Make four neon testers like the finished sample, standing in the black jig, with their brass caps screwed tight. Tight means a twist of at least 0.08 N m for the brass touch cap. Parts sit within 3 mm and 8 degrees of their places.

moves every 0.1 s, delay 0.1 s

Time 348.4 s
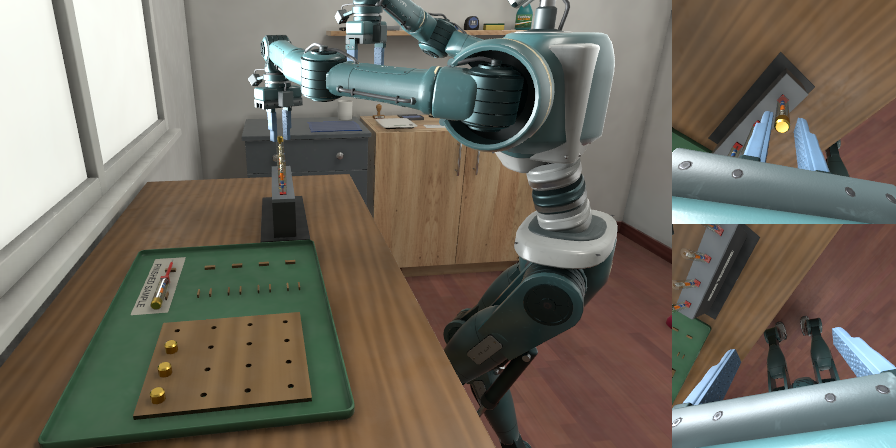C522 R515530553500600500555500584110e566507599 L462568558500600500580500560027e492521490

L500500500500496500500
L500500500500478500500
L500500500500459500500
L499500499500450500500
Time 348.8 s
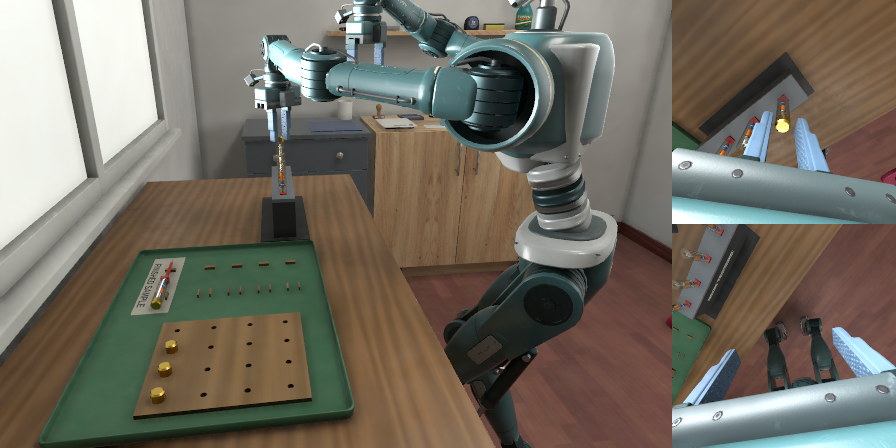C522 R515530553500600500555500584110e566507599 L462568558500600500556500583027e492521490

L499500500500448500500
L500500500500448500500
L501500500500448500500
L500500500500448500500
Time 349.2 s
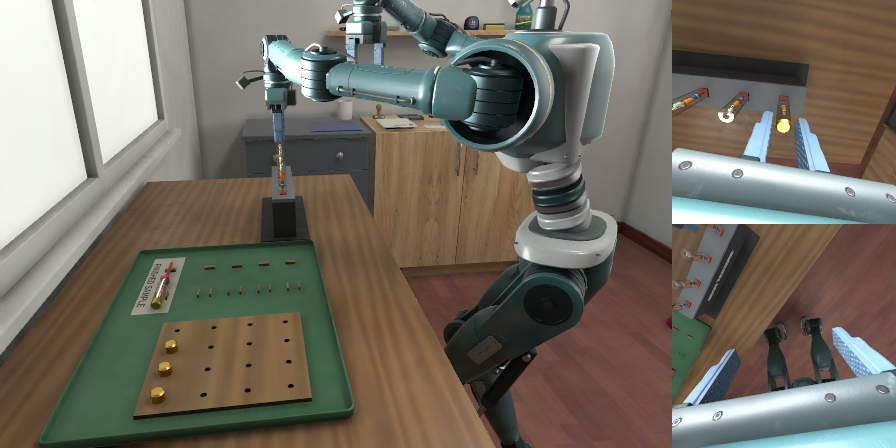C522 R515530553500600500555500584110e566507599 L462568558500600500480500598027e492521490

L499501500501448500500
L500501500501448500500
L500500500500448500500
L500500500500448500500
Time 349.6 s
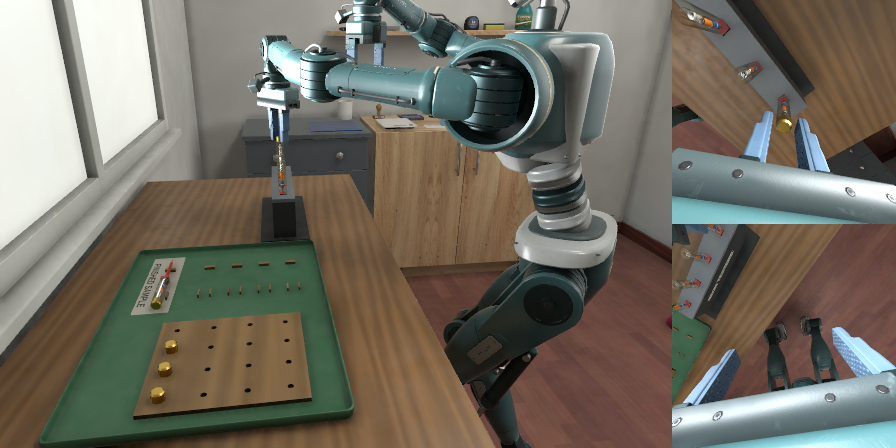C522 R515530553500600500555500584110e566507599 L462568558500600501416499554027e492521490

L500500500500448500500
L500500500500448500500
L500500500500448500500
L500500500500448500500
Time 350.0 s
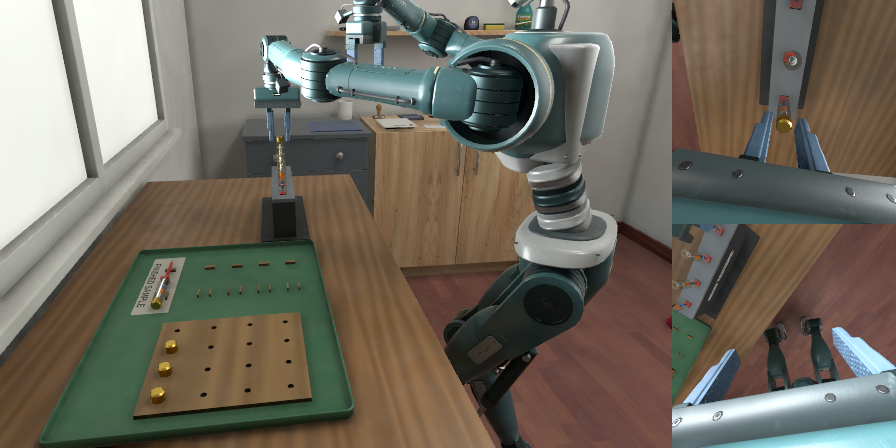C522 R515530553500600500555500584110e566507599 L462568558499600500402499479027e492521490

L500500500500447500500
L500500500500448500500e500503502
L500500500500449500500
L500500500500448500500
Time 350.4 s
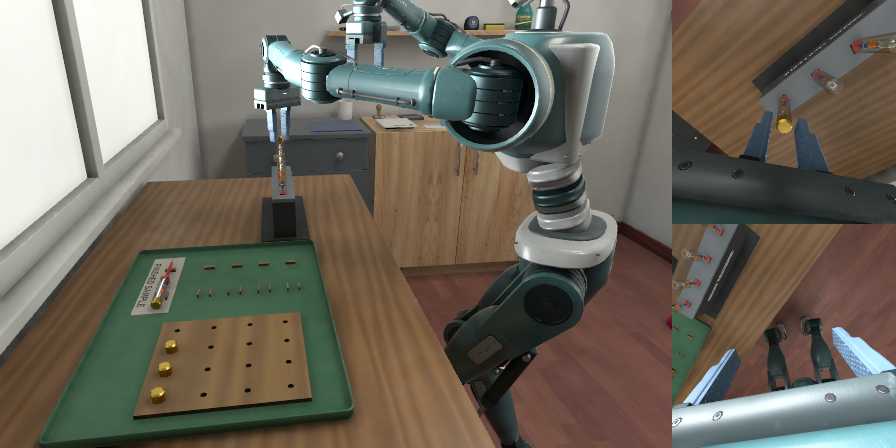C522 R515530553500600500555500584110e566507599 L461568558499600500447499415027e492522490

L500499501500452500500
L500500500500469500500
hold
L500500500
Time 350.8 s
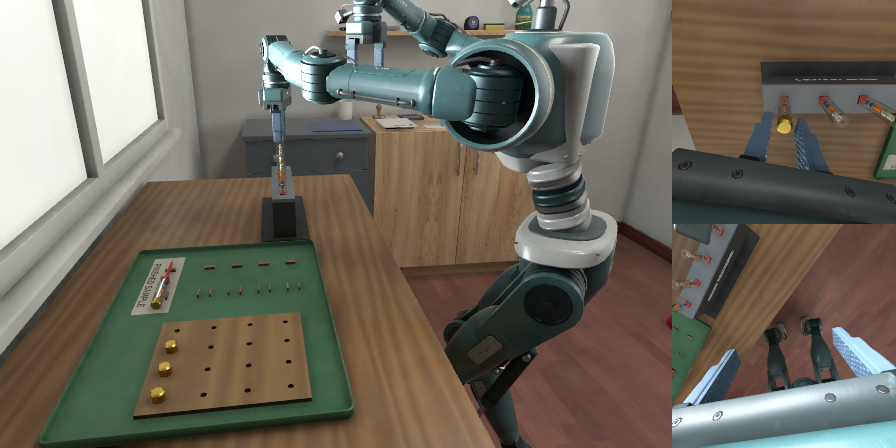C522 R515530553500600500555500584110e566507599 L461568558500600500490499400027e492522490

L500500500500500500483
hold
hold
hold
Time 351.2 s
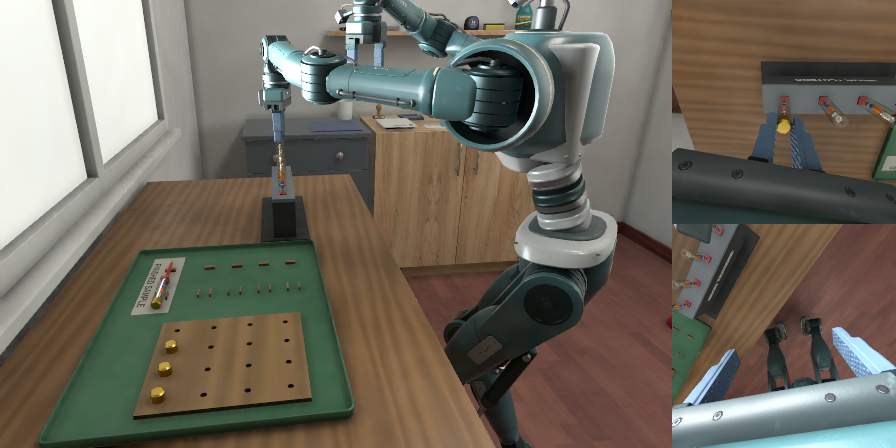C522 R515530553500600500555500584110e566507599 L461568558500600500491499400017e492522490

L500500500500503500500
L500500501500518500493
L500500501500534500500
L500500500500542500500
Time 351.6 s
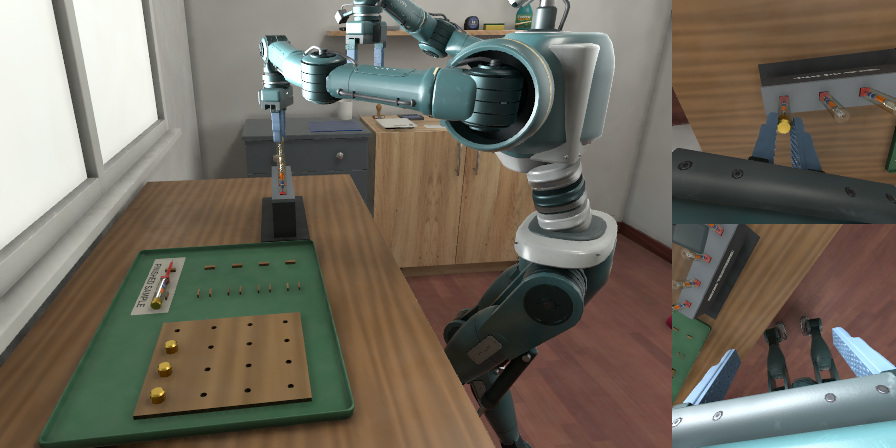C522 R515530553500600500555500584110e566507599 L461568558500600499465499406017e492522490

L500500500500543500500
L500500500501543500500
L500500500501541500500
L500500500500533500500
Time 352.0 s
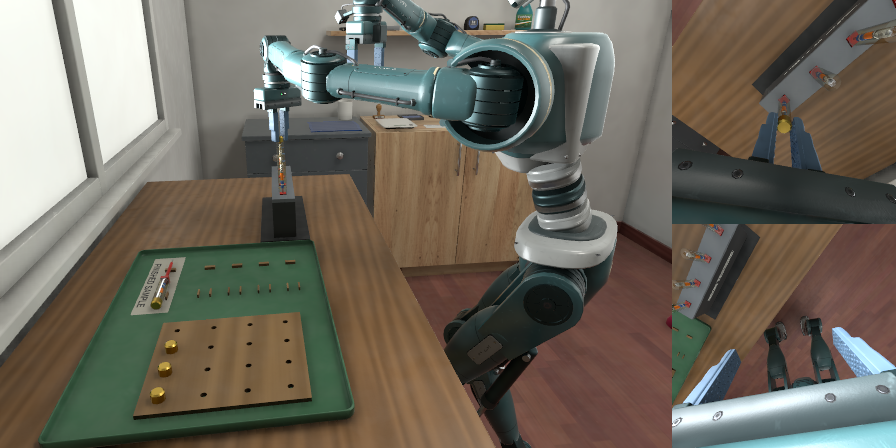C522 R515530553500600500555500584110e566507599 L462568558500600500415500447017e492522490

L500500501500524500500
L500500500500521500500
L500500500500520500500
L499500500500520500500
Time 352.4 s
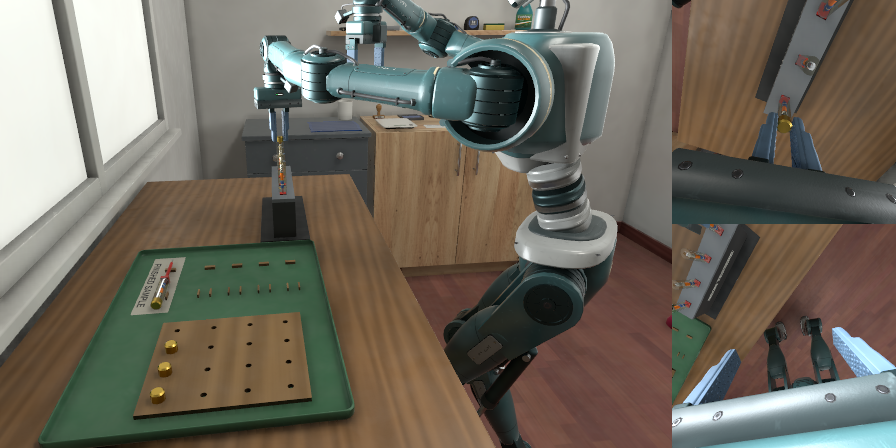C522 R515530553500600500555500584110e566507599 L462568558500600500402500478017e492522490

L500500500500519500500
L500500500501519500500
L500500500501520500500
L500500500500520500500
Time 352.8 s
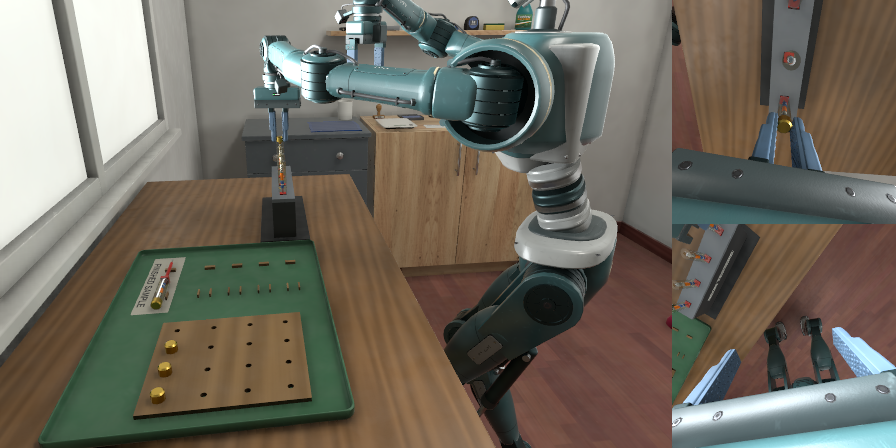C522 R515530553500600500555500584110e566507599 L462568558500600501400500509017e492522490

L500500500500519501500
L500500500500519500500
L500500500500518500500
L500500500500514500500
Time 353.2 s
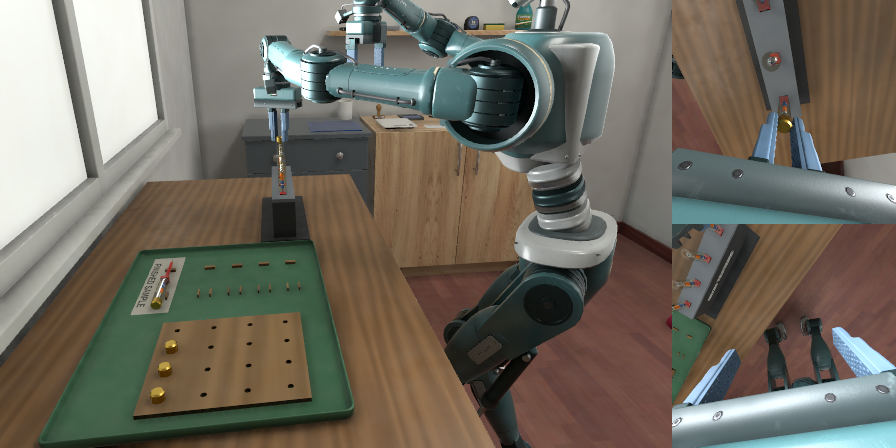C522 R515530553500600500555500584110e566507599 L462568558500600501407500536017e492522490

L500500500500510500500
L500500500500496500500
hold
hold
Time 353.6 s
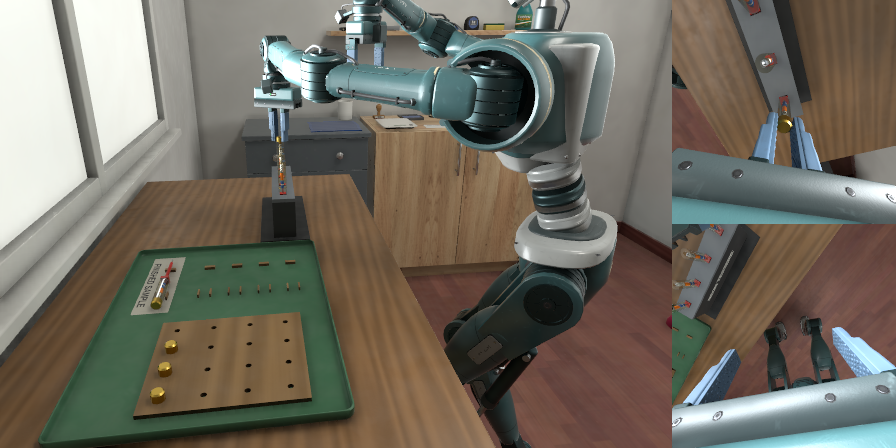C522 R515530553500600500555500584110e566507599 L462568558500600501407500537017e492522490

hold
hold
L500500500500500500515
L500500500500500500513
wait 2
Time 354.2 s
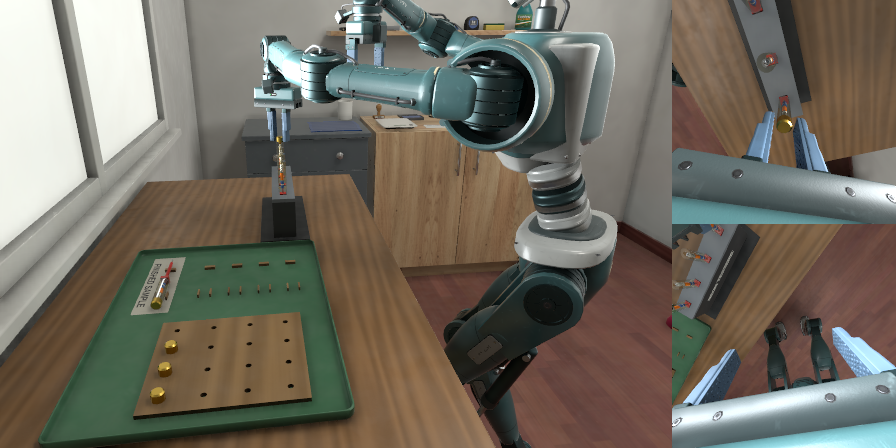C522 R515530553500600500555500584110e566507599 L462568558500600501407500537030e492522490

L500497500
L500489500
L499484496500499500500
L498483488500497500505
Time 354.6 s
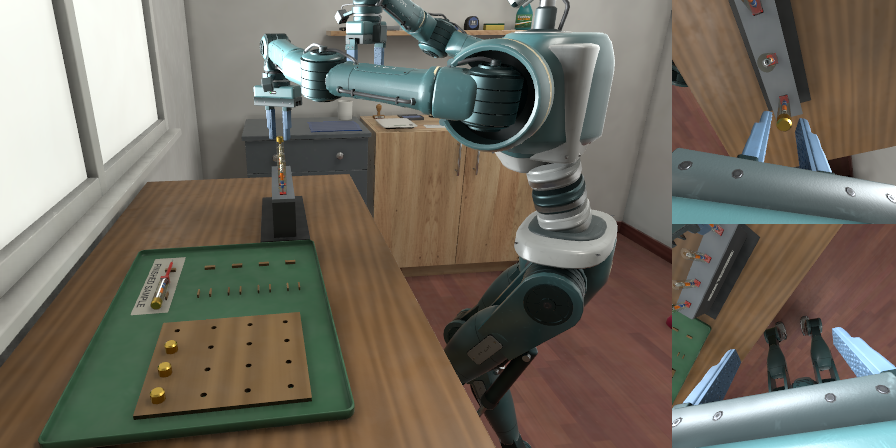C522 R515531553500600500555500584110e566507599 L462565558500600501407500537030e492520489

L496487475500493500500
L494493460500489500500
L493498450500487500497
L493500446500486499500
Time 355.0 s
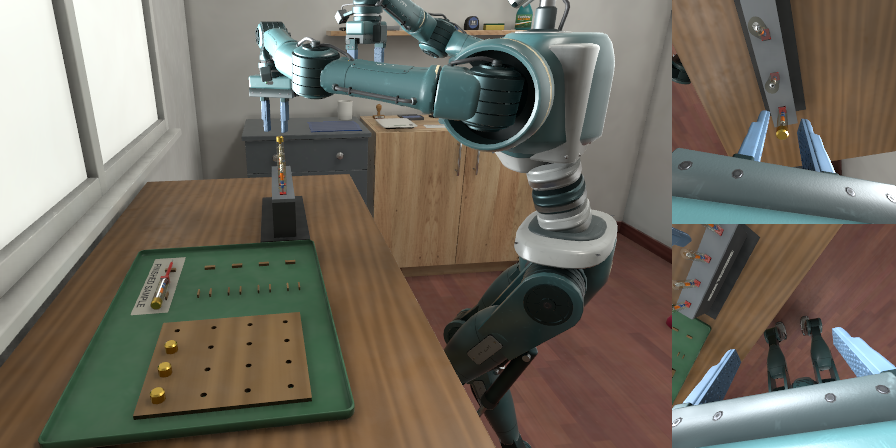C522 R515531553500600500555500584110e566507599 L460560544499600501403499525033e486519472

L492500446500486499500
L491499446500485500500
L492498446499485500500
L493498447499485499500
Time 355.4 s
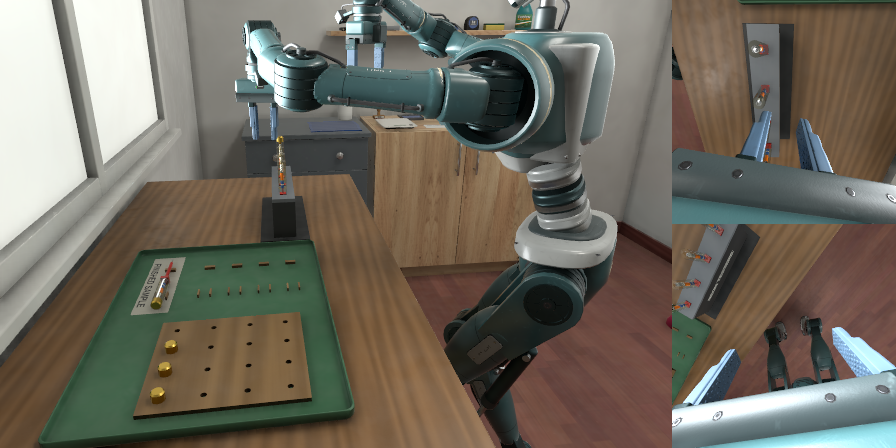C522 R515531553500600500555500584110e566507599 L457560521499600501400499503032e484521449

L493500447500485499500
L491504447500485500500
L491509446500485500500
L492514446499486499500
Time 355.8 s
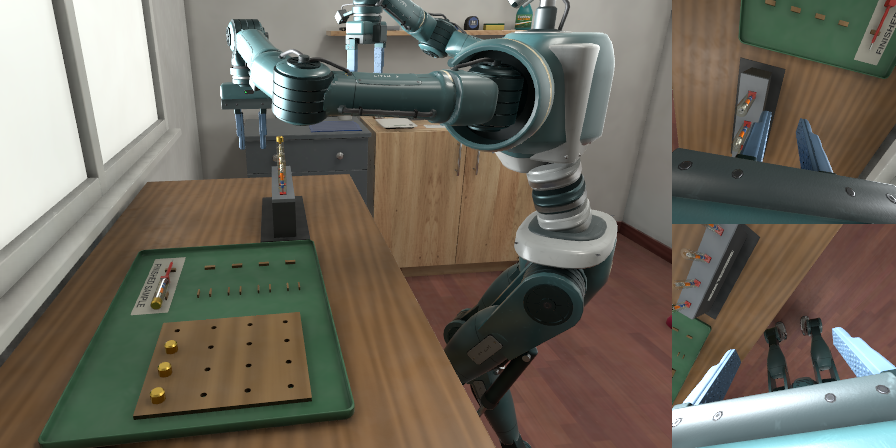C522 R515530553500600500555500584110e566507599 L453561497499600501402499480032e488523429

L492517446499485499500
L492518448500485500500
L492518450500485500500
L493518451500486500500
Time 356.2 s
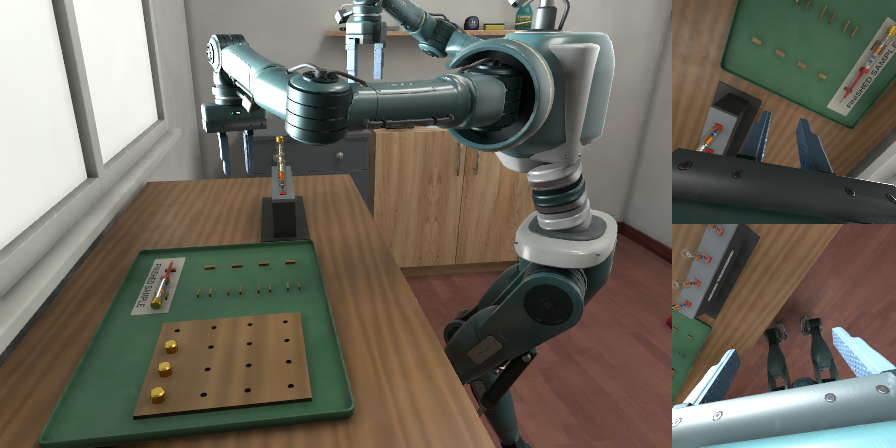C522 R515530553500600500555500584110e566507599 L450568474499600501409500458032e496527413

L493519450500486500500
L493519449499485500500
L492519450499485500500
L492518449500485500500
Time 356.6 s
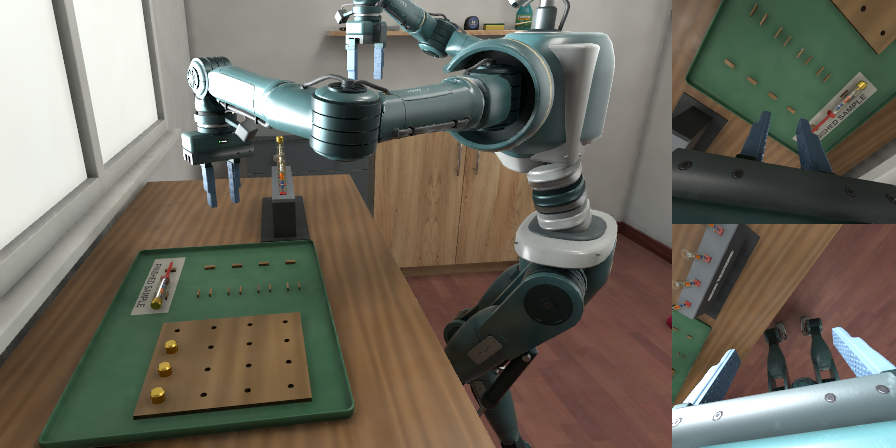C522 R515530553500600500555500584110e566507599 L447577452499600500421499439032e504528401

L493518449500486500500
L494518449500486500500
L494518450500485500500
L492518450500485500500
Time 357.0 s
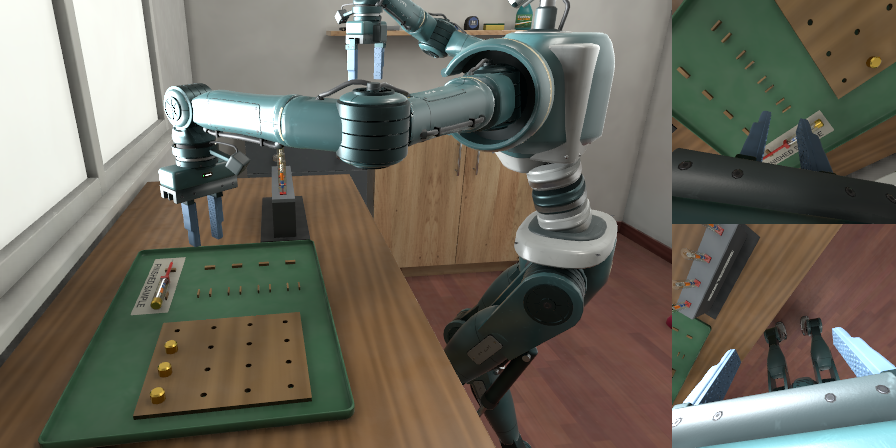C522 R515530553500600500555500584110e566507599 L444585429500600500436500423032e512528394

L492518450500485500500
L492518449499485500500
L493518453499487501500
L494517460500489501500
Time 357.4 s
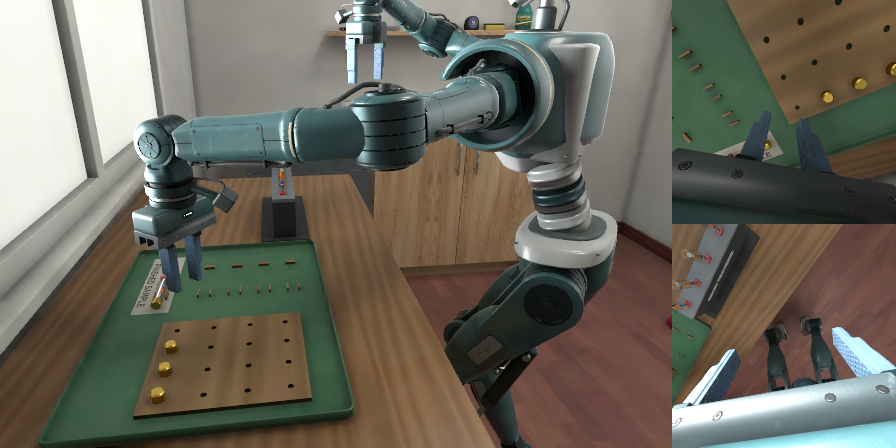C522 R515530553500600500555500584110e566507599 L441593406500600500455500410032e514528393

L496515471500492500500
L498515483499495500500
L499514492
L500508498500499500500
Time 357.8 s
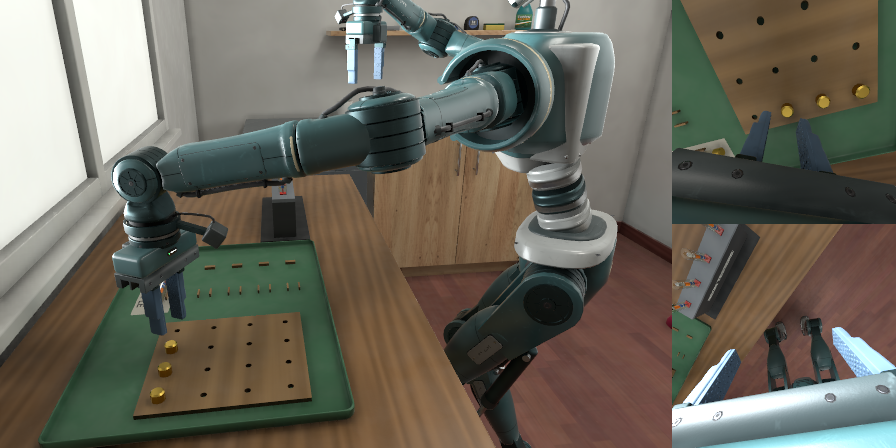C522 R515530553500600500555500584110e566507599 L439600395500600500465500406032e513529394

L500504500
hold
hold
hold
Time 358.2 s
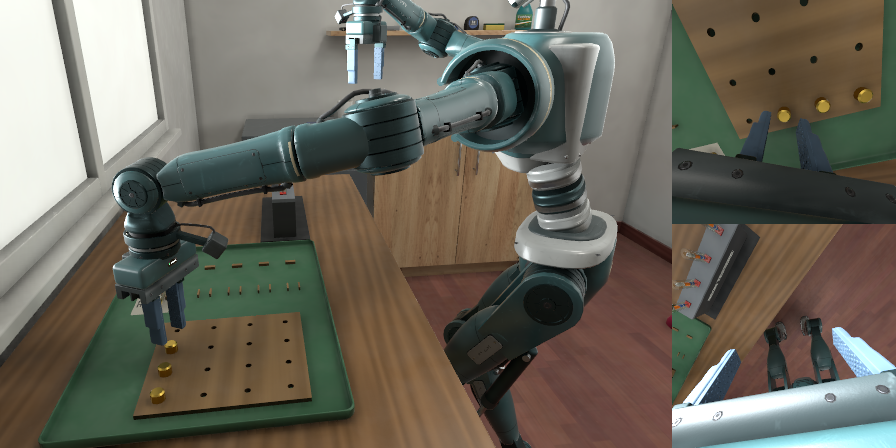C522 R515530553500600500555500584110e566507599 L439602395500600500466500406032e512529394

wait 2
L500506499
L499511499
L499513500
L500512501
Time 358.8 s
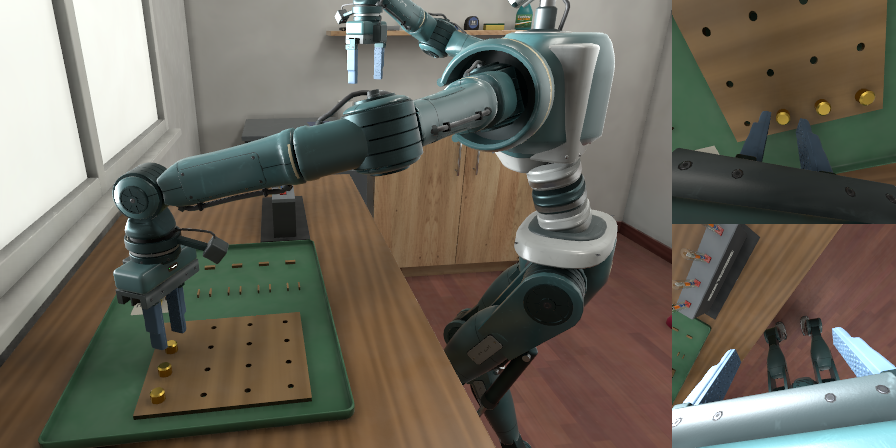C522 R515530553500600500555500584110e566507599 L439605395500600500466500406032e512530395

L500508500
L500504500
hold
hold
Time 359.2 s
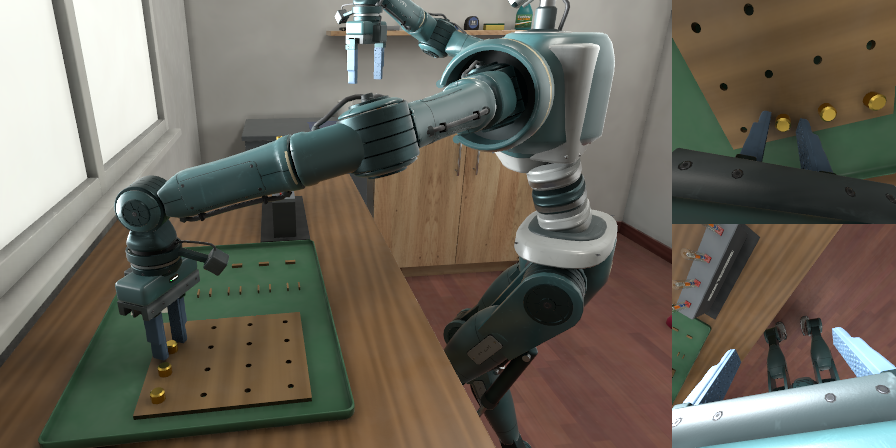C522 R515530553500600500555500584110e566507599 L439608395500600500466500406032e511531395

L500500500500500501479
hold
hold
hold
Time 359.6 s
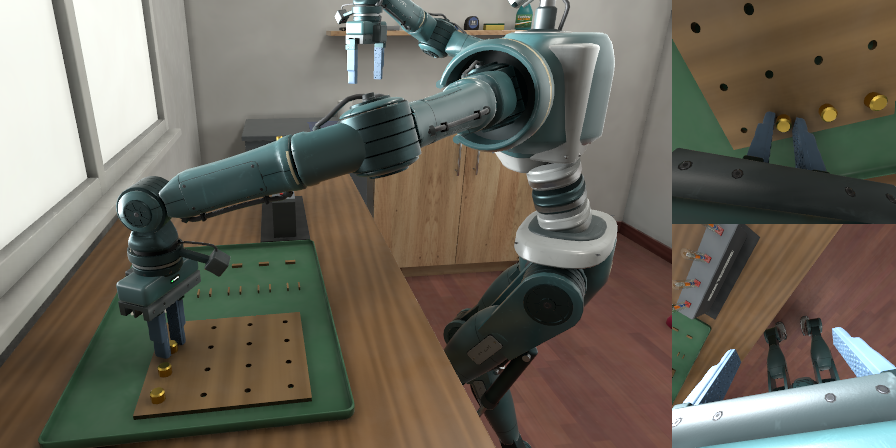C522 R515530553500600500555500584110e566507599 L439608395499600500466499406017e512530395

hold
hold
L499493500500500500492
L499485501
L501476506500498500500
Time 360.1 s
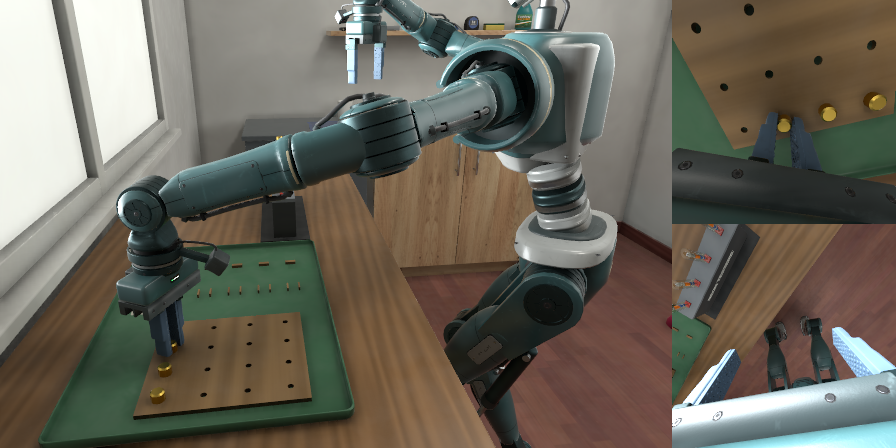C522 R515531553500600500555500584110e566507599 L439606395499600500466499406017e512530394

L503472514500495500500
L505474528500490499500
L506478542500486499500
L508481548500483500500
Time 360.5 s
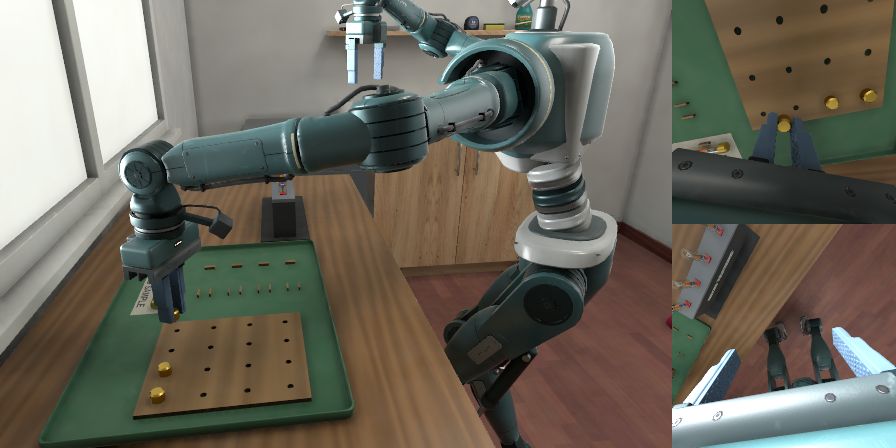C522 R515530553500600500555500584110e566507599 L440595405499600500476500403017e514528393

L509483548500483500500
L509483548500483500500
L509483549501482500500
L509482550501482499500
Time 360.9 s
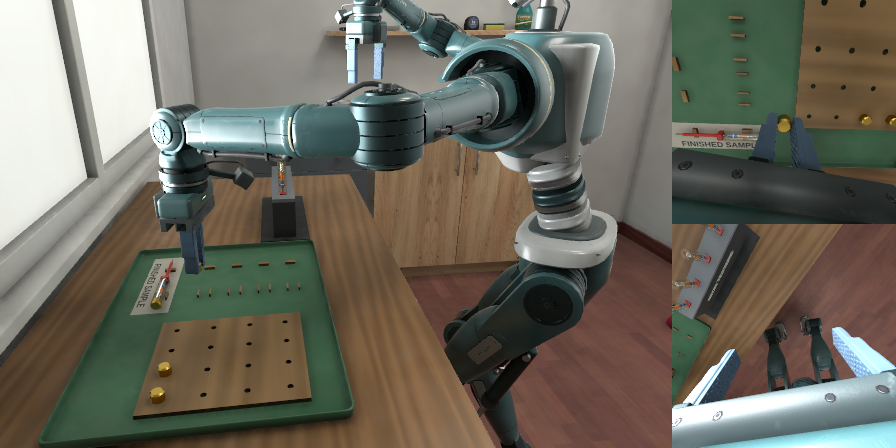C522 R515530553500600500555500584110e566507599 L444586426499600499502499400017e512528394

L510481550500483499500
L510480550500483500500
L510481549501482500500
L510481548501482500500e481498519
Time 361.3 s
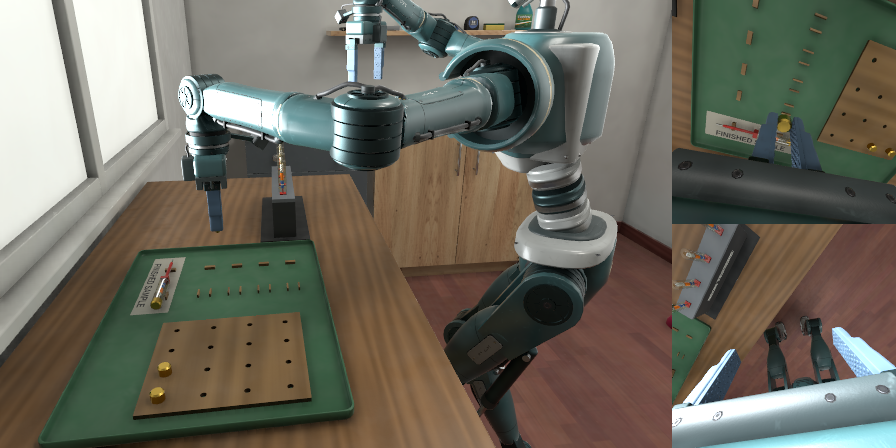C522 R515530553500600500555500584110e566507599 L448578448499600499529499404017e505529401

L510482547500483499500
L509482547500483499500
L508482547500483500500
L508481548500482500500
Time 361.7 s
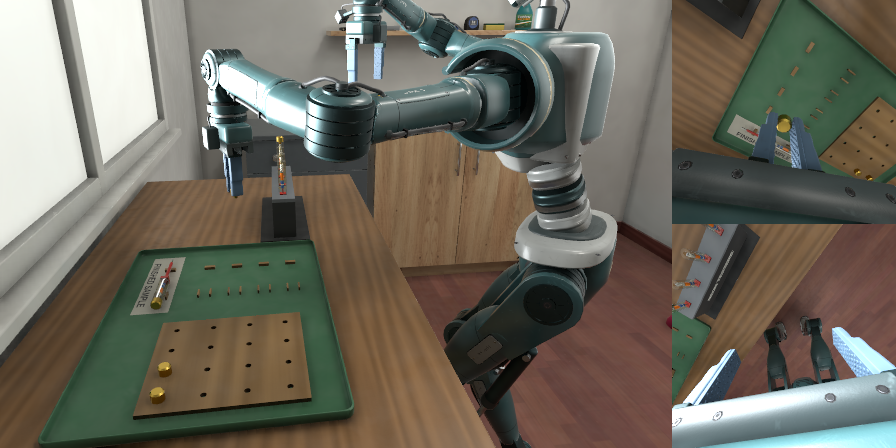C522 R515530553500600500555500584110e566507599 L452570469500600499553499415017e496529412

L508481549500482500500
L508484550500482500500
L508488551501482500500
Re500500500 L508493551501483500500e487493540
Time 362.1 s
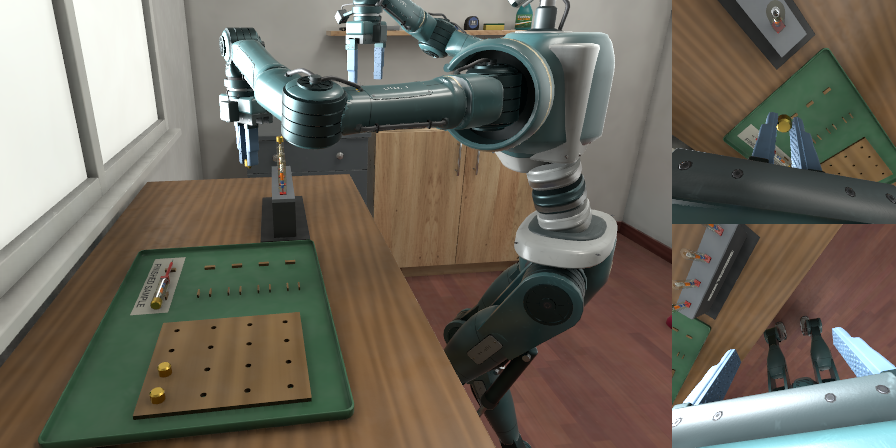C522 R515531553500600500555500584110e566507599 L455562490500600499573499432017e488527429

Re500501500 L508495553500482500500e489486542
L509498553500482500500e492488543
L511501553501483500500
L510502552500483500500
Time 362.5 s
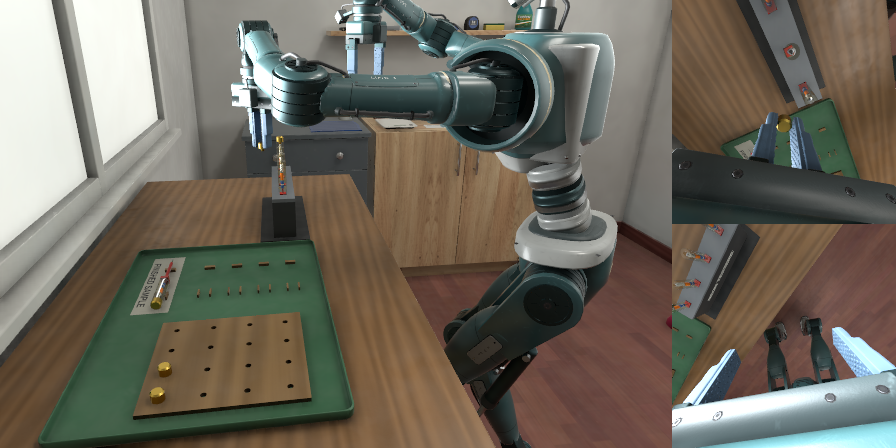C522 R515531553500600500555500584110e565508599 L459561514501600499589499454017e484523448

L509501551500483501500
L507502545501485501500
L505503538501487500500
L503506526500491500500
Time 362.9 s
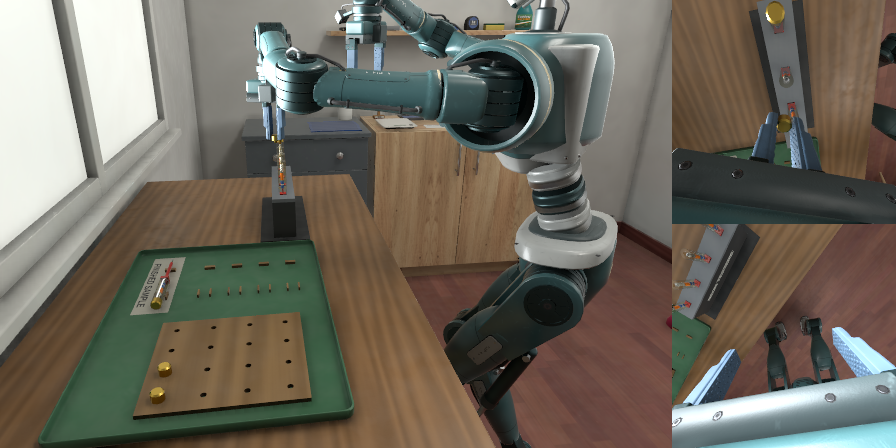C522 R515530553500600500555500584110e565508599 L463562535500600499597499477017e485522467

L502509516500495500500
L501508507
L500505501
hold
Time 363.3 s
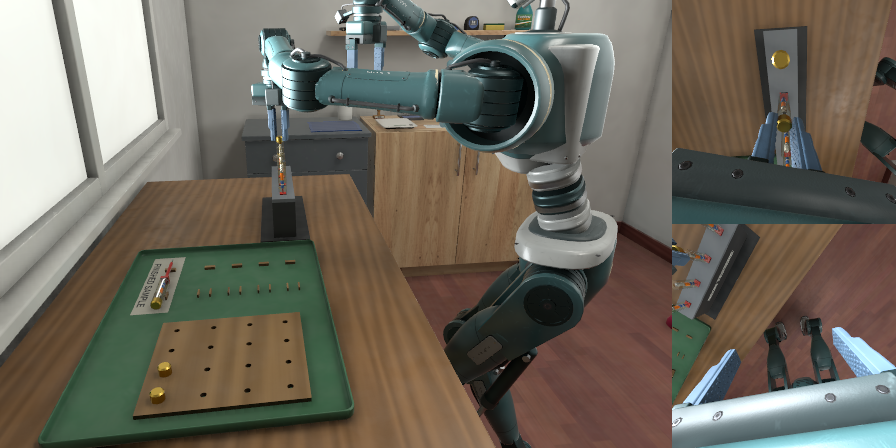C522 R515530553500600500555500584110e565508599 L464565541501600499599499484017e485523471

hold
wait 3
L500502500
L501503500
L500504500
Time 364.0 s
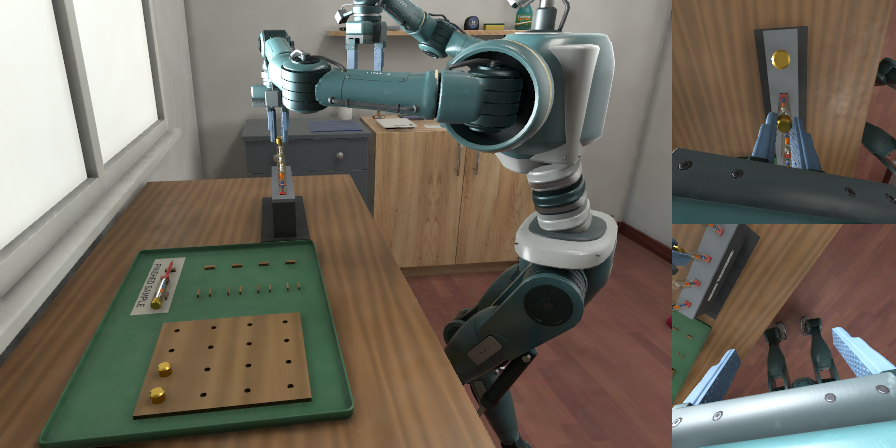C522 R515530553500600500555500584110e565508599 L464566541501600499599499484017e485524471

L500504501
L500503501
L500502500
hold
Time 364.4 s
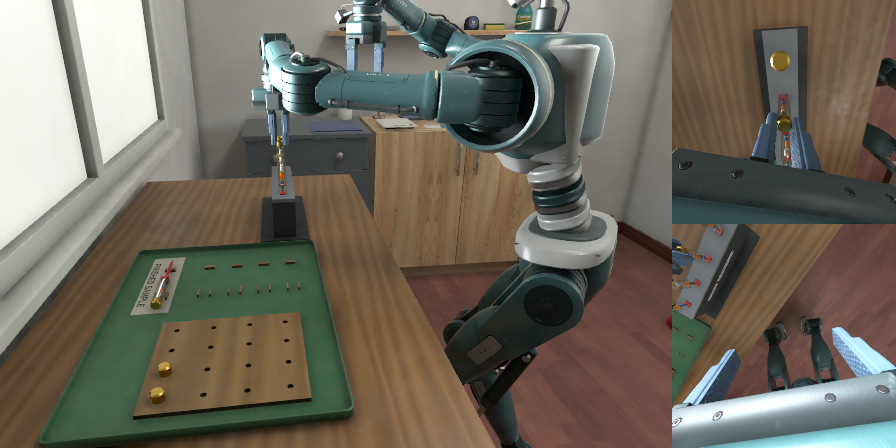C522 R515530553500600500555500584110e565508599 L464567541501600499599499484017e485524471

hold
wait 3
L500501500500522500500
L499501500500544500500
L499502500500552500500
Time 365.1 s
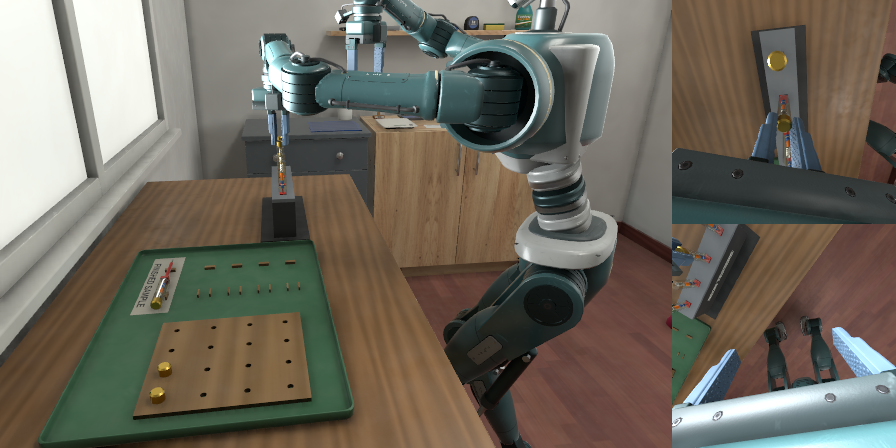C522 R515530553500600500555500584110e565508599 L464567541501600499593499462017e485524471

L499502500500553500500
L499502500500553501500
L499501500500553501500
L499502500500553500500
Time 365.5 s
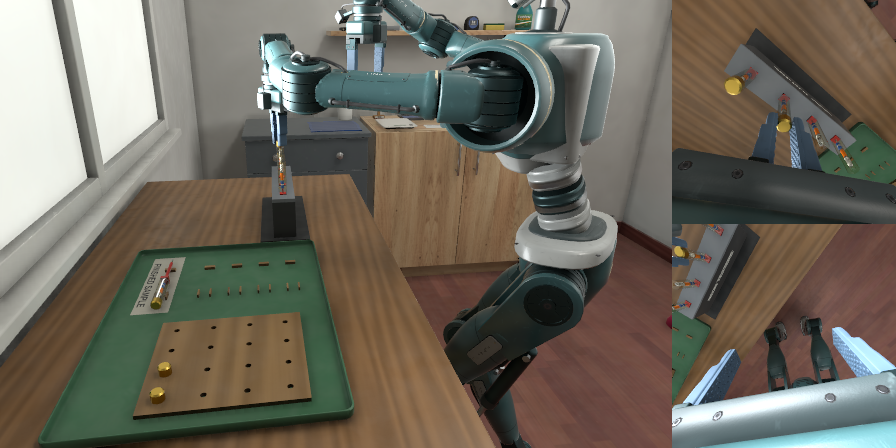C522 R515530553500600500555500584110e565508599 L463567541500600499537500407017e485524471

L500502500500552500500
L500502500500553500500
L500502500500552500500
L500502500500552500500
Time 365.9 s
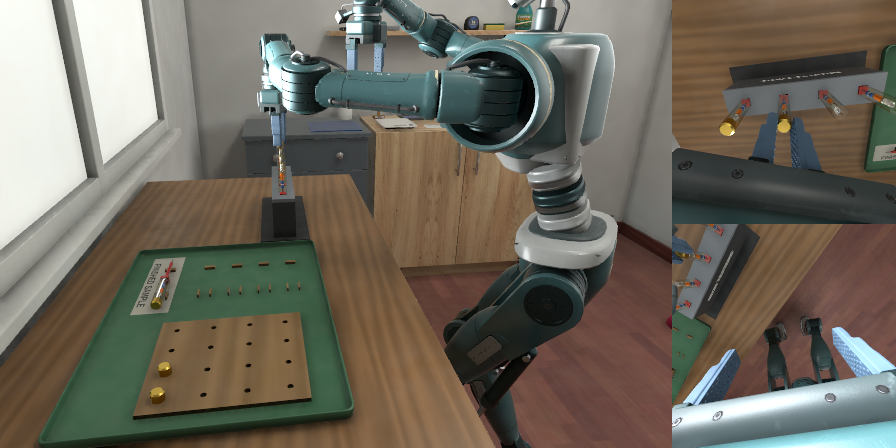C522 R515530553500600500555500584110e565508599 L463567542499600500460500408017e485524470

L500502501500553500500
L500502501500553500500
L501502500500554500500
L501502500500552500500
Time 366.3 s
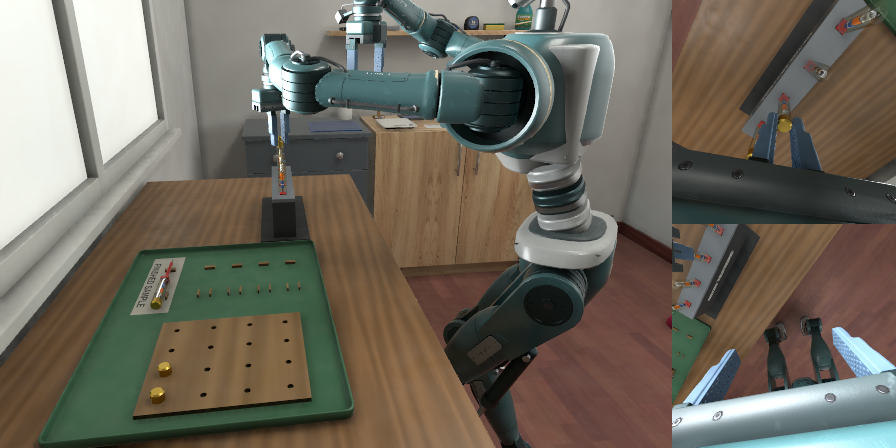C522 R515530553500600500555500584110e565508599 L464567542500600501406500466017e485524470

L501502500500552500500
L501502500500553500500
L500502500500553500500
L500502500500552500500
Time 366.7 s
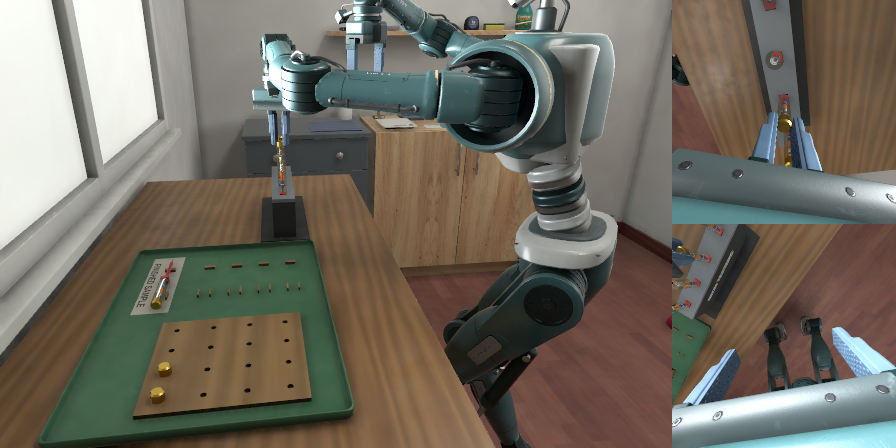C522 R515530553500600500555500584110e565508599 L464567542500600501410499543017e485524470

L500502500500553500500
L500502499500554500500
L500502499500553500500
L500502500500553500500
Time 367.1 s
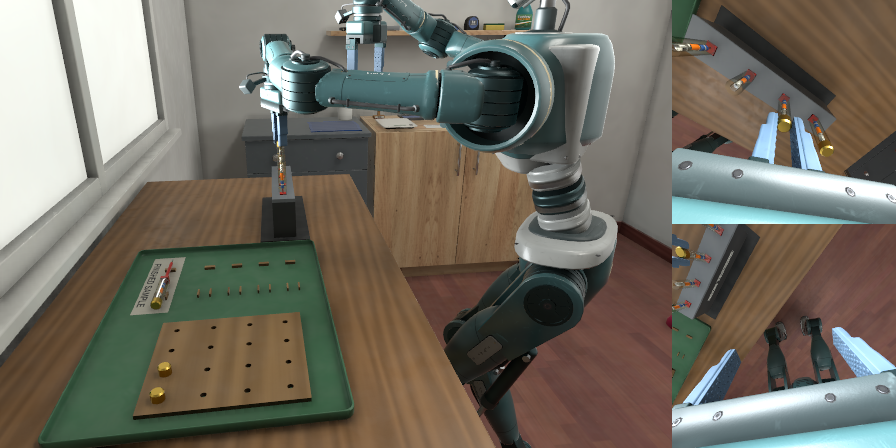C522 R515530553500600500555500584110e565508599 L464567541501600501468499595017e485524470

L500502500499553500500
L500502500499553501500
L500502500500553500500
L499502500500552500500
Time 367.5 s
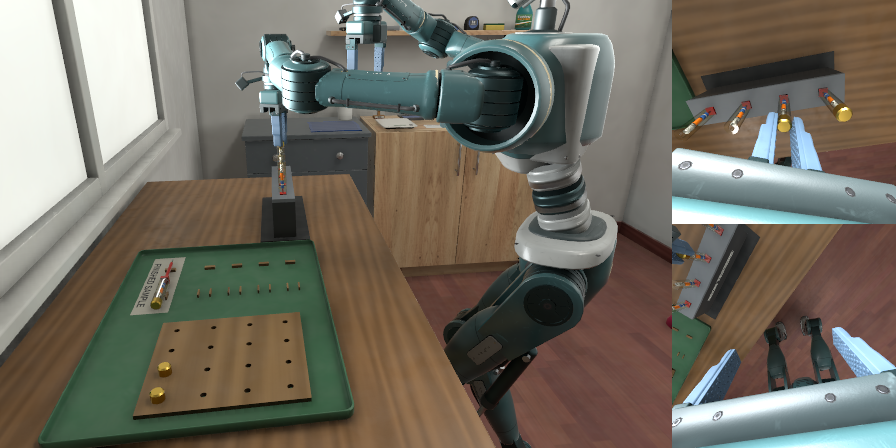C522 R515530553500600500555500584110e565508599 L464567541501600500546500589017e485524470

L499502500500548500500
L499502500500530500500
L500502500500511500500
hold
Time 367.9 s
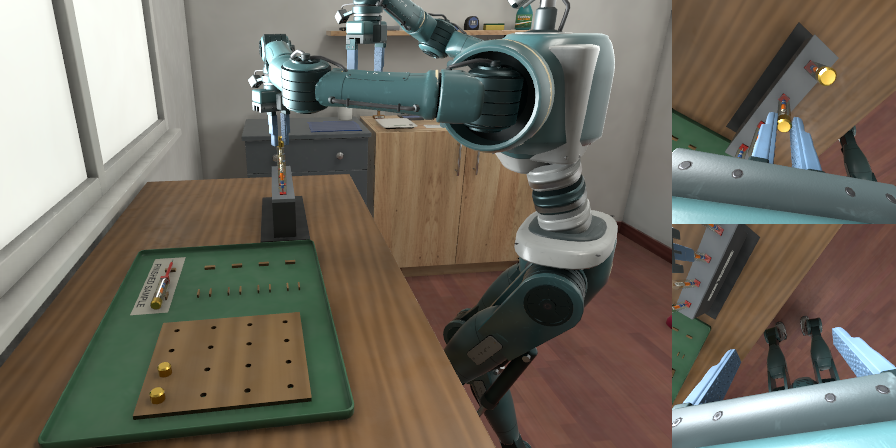C522 R515530553500600500555500584110e565508599 L464567541501600500586499550017e485523470

hold
L500500500
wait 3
L500500500500500500515
L500500500500500500510
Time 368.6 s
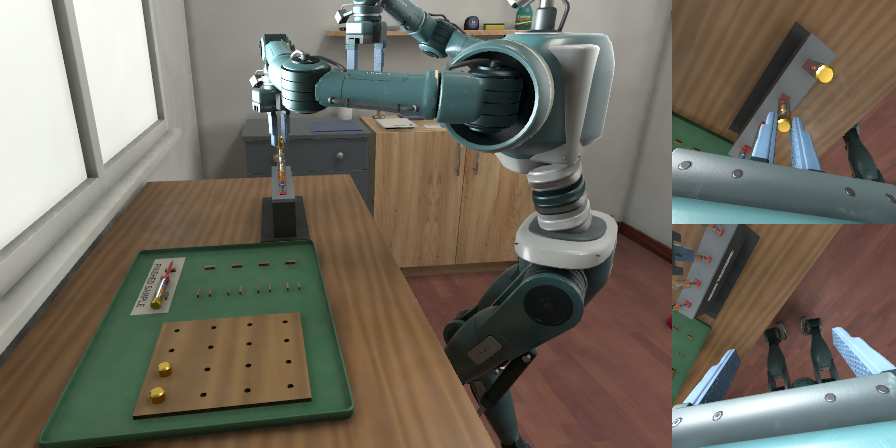C522 R515530553500600500555500584110e565508599 L464567541501600500587499549018e485523470

hold
hold
L500500500500499500500
L500501500500481500500
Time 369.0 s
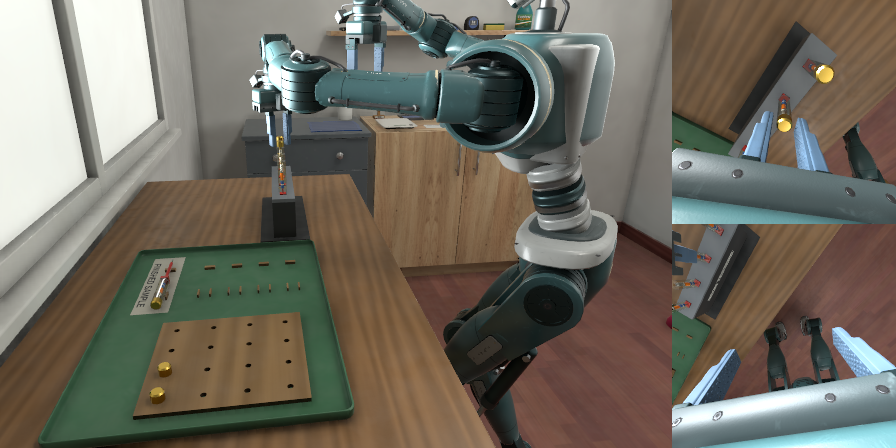C522 R515530553500600500555500584110e565508599 L464567541501600500587499550027e485523470

L500502500500460500500
L500501500500450500500
L500500500500447500500
L500500500500446500500
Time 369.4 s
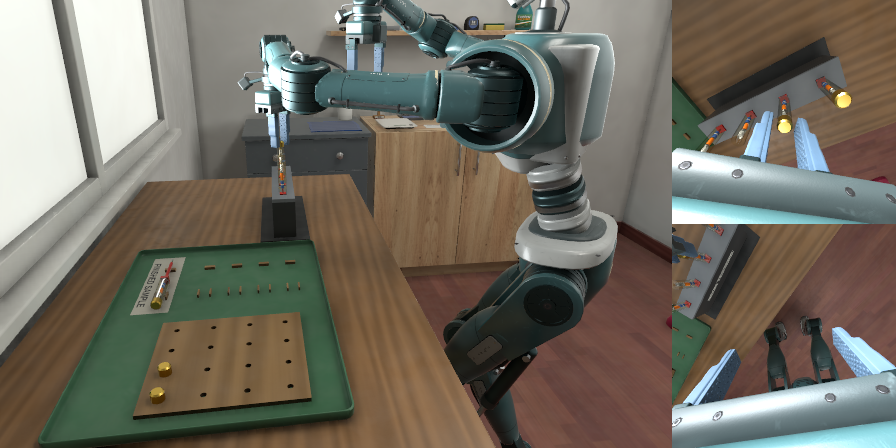C522 R515530553500600500555500584110e565508599 L464567541501600500534499594027e485524470

L500500500500446500500
L500500500500446500500
L500500500500447500500
L499500500500446500500
